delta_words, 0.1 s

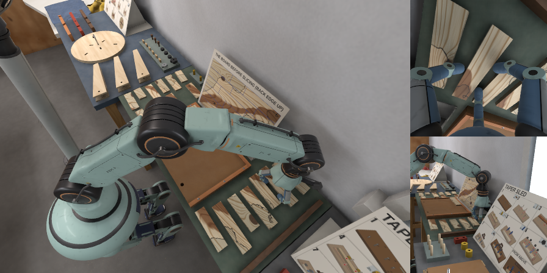R 254 682 228, 2 100 0, -83 2 -56, 58, tips 0 -37 139, 32 18 138, -33 19 139. Base. Camera 693, 0 84 54, 100 0 0

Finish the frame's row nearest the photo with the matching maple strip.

R down 4 open 1t500500500i500500500m500500500 B500500500
